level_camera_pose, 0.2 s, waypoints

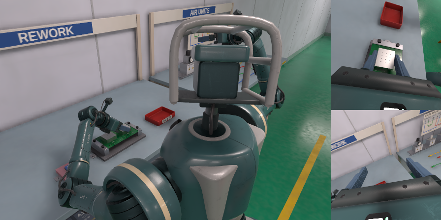R 202 224 1054, -56 26 79, 83 6 56, 110. L -187 592 898, 50 64 58, 76 1 -65, 46. Base. Camera 655, 1 49 87, 100 -1 0
R551556514444526579583506556110 L453648474550564558576501435046 B500500500

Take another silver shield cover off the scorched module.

R550556514 L453648474550564558576501435036
